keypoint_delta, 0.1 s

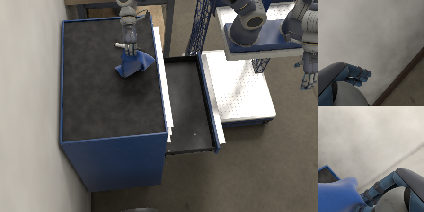R -69 1152 855, 4 92 -40, 8 -40 -91, 5, tips 15 22 105, 19 40 105, 3 39 106, -11 38 102. L 579 1082 710, 0 100 0, -12 0 99, 81, tips 13 10 103, 18 -89 104, 3 -89 105, -11 -90 102. Camera 1745, 3 88 47, 100 -3 0

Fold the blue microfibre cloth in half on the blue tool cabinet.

R508526471502495484501497493t501524492i497486493m501493496r500501500 L500500500500500500500500500
